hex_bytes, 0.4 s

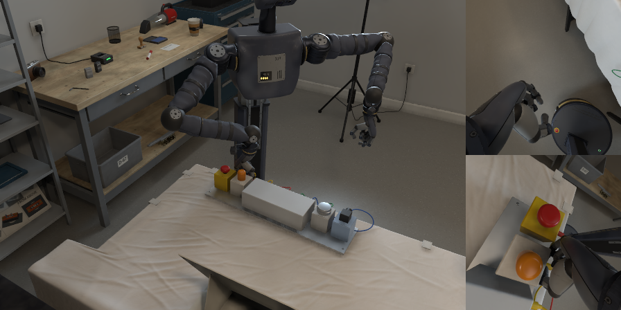R 65 1044 1373, 34 87 -36, -63 50 59, 0, tips 14 37 105, 18 57 108, 6 45 63, -10 43 56, -22 42 51. L 542 957 1556, -61 78 13, -73 -62 29, 11, tips 17 -29 106, 17 -66 108, 6 -43 74, -10 -40 66, -22 -39 60. Base. Camera 1081, 0 55 83, 100 0 0

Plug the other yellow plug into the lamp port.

7C38167F67FD80878EFFF7F480B7F38017F17F8800800800800800800800800800800800800800800800E1E800800800800800800800800800800800800800800800800800800
